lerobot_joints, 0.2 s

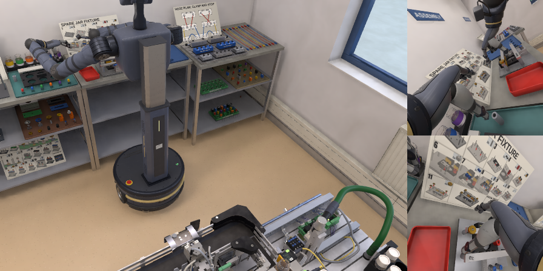R joints 79 -9 -92 77 -136 98 -72, 532 130 113, 1 2 -100, 92 -39 0, 96, tips 15 -11 123, 23 104 125, 6 105 125, -10 41 65, -21 39 60. L joints 39 39 -6 63 102 -91 -76, 582 329 143, 15 -48 -86, -25 83 -50, 96, tips 15 12 123, 21 -106 124, 4 -106 125, -13 -107 122, -28 -104 102. Torso joints 731. Base. Camera -1597 701 1247, 61 -45 -65, -53 -84 8
{"right_j1.pos": 78.7, "right_j2.pos": -8.7, "right_j3.pos": -92.1, "right_j4.pos": 76.9, "right_j5.pos": -136.3, "right_j6.pos": 97.8, "right_j7.pos": -72.2, "right_grip.pos": 100, "right_thumb_x.pos": 15.0, "right_thumb_y.pos": -11.1, "right_thumb_z.pos": 123.3, "right_index_x.pos": 23.4, "right_index_y.pos": 103.7, "right_index_z.pos": 124.8, "right_middle_x.pos": 6.3, "right_middle_y.pos": 104.7, "right_middle_z.pos": 125.0, "right_ring_x.pos": -9.8, "right_ring_y.pos": 40.8, "right_ring_z.pos": 64.7, "right_little_x.pos": -21.1, "right_little_y.pos": 39.0, "right_little_z.pos": 59.7, "left_j1.pos": 38.6, "left_j2.pos": 39.4, "left_j3.pos": -5.9, "left_j4.pos": 62.8, "left_j5.pos": 101.8, "left_j6.pos": -91.5, "left_j7.pos": -76.1, "left_grip.pos": 100, "left_thumb_x.pos": 15.0, "left_thumb_y.pos": 12.0, "left_thumb_z.pos": 123.1, "left_index_x.pos": 21.1, "left_index_y.pos": -105.7, "left_index_z.pos": 124.2, "left_middle_x.pos": 4.0, "left_middle_y.pos": -106.2, "left_middle_z.pos": 125.3, "left_ring_x.pos": -12.5, "left_ring_y.pos": -106.9, "left_ring_z.pos": 121.5, "left_little_x.pos": -28.1, "left_little_y.pos": -104.4, "left_little_z.pos": 102.2, "t1.pos": 731.1, "forward.pos": 0.0, "left.pos": 0.0, "turn_left.pos": 0.0}

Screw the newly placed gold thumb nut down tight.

{"right_j1.pos": 79.1, "right_j2.pos": -7.3, "right_j3.pos": -92.8, "right_j4.pos": 78.9, "right_j5.pos": -136.4, "right_j6.pos": 96.1, "right_j7.pos": -74.4, "right_grip.pos": 79, "right_thumb_x.pos": 15.0, "right_thumb_y.pos": 1.9, "right_thumb_z.pos": 124.3, "right_index_x.pos": 23.4, "right_index_y.pos": 89.7, "right_index_z.pos": 124.8, "right_middle_x.pos": 6.3, "right_middle_y.pos": 91.7, "right_middle_z.pos": 125.0, "right_ring_x.pos": -9.7, "right_ring_y.pos": 40.7, "right_ring_z.pos": 66.5, "right_little_x.pos": -20.9, "right_little_y.pos": 39.1, "right_little_z.pos": 59.8, "left_j1.pos": 38.6, "left_j2.pos": 39.4, "left_j3.pos": -5.9, "left_j4.pos": 62.9, "left_j5.pos": 101.8, "left_j6.pos": -91.4, "left_j7.pos": -76.1, "left_grip.pos": 100, "left_thumb_x.pos": 15.0, "left_thumb_y.pos": 12.0, "left_thumb_z.pos": 123.1, "left_index_x.pos": 21.1, "left_index_y.pos": -105.7, "left_index_z.pos": 124.2, "left_middle_x.pos": 4.0, "left_middle_y.pos": -106.2, "left_middle_z.pos": 125.3, "left_ring_x.pos": -12.6, "left_ring_y.pos": -106.9, "left_ring_z.pos": 121.5, "left_little_x.pos": -28.2, "left_little_y.pos": -104.4, "left_little_z.pos": 102.2, "t1.pos": 731.1, "forward.pos": -0.1, "left.pos": 0.0, "turn_left.pos": 0.0}
